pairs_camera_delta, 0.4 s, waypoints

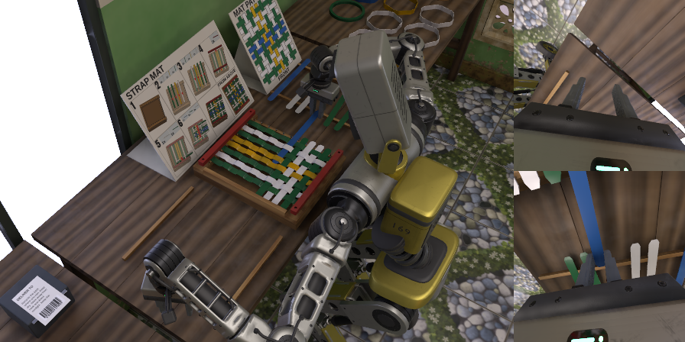R 190 -186 1685, 0 66 75, -84 -41 36, 18. L -180 307 1187, 0 65 76, -99 -8 7, 50. Base. Camera 1206, 0 -65 -76

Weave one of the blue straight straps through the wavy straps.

R: position x=-5 y=+7 z=-6 rotation rx=+0.0 ry=+0.3 rz=+0.2 grip=-4 | base forward=+0 left=+0 turn_left=+0.0
